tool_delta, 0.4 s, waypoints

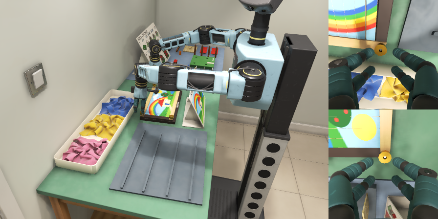R -38 725 1420, 2 100 8, -99 1 16, 31, tips 19 -24 131, 19 23 131, -19 23 131, -19 -24 131. L -110 725 1089, -8 100 0, -5 0 -100, 31, tips 19 23 131, 19 -24 131, -19 -23 131, -19 23 131. Base. Camera 798, 1 56 83, 100 -2 0

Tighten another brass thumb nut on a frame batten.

R498507501499501493499t500500500i500500500m500499501r500501500 L495499502498499478499t500500500i500500500m500500500r500500500 B500500500
